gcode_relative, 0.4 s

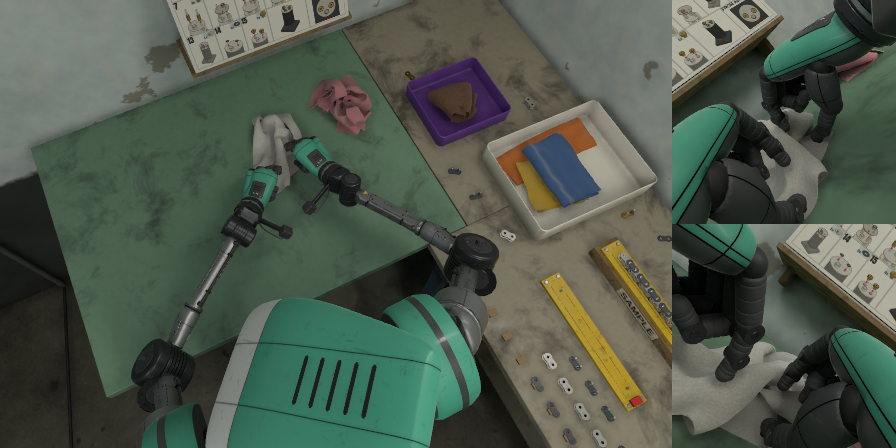R 665 -207 847, 61 17 -78, 75 21 63, 16, tips 15 26 124, 15 69 126, 6 43 74, -10 40 66, -22 40 59. L 616 -140 845, 41 -36 -84, -63 55 -55, 15, tips 15 -26 124, 15 -70 126, 6 -43 74, -10 -40 66, -22 -39 60. Base. Camera -17 -10 2042, 35 -17 -92, -43 -90 0

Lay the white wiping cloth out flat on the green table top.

T1 G91 G1 X-10.1 Y-5.8 Z0.1 A-0.2 B0.7 C0.0 S19.2
T1 M100 (thumb) 0.3 -2.5 0.9
T2 G91 G1 X-4.5 Y2.1 Z0.4 A0.2 B0.4 C0.5 S21.2
T2 M100 (thumb) -0.1 2.4 0.1
